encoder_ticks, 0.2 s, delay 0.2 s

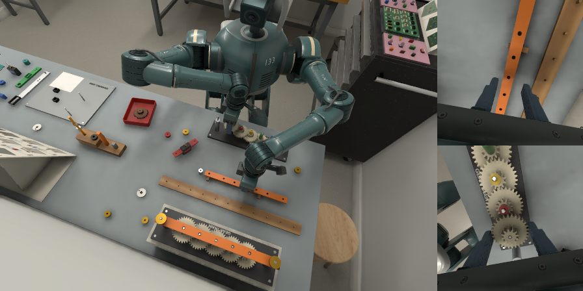R joints 119 28 -100 129 -67 78 24, 286 -64 81, 0 0 -100, 95 -31 0, 62. L joints 105 5 -103 66 -72 86 -49, 522 -12 61, 0 0 -100, 95 -31 0, 42. Torso joints 255. Base. Camera 795 -144 785, -50 4 -86, -2 100 5
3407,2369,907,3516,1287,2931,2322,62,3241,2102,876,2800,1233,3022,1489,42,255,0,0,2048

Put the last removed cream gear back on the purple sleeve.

3397,2366,898,3520,1271,2921,2329,48,3241,2103,876,2800,1233,3022,1489,42,255,0,0,2048
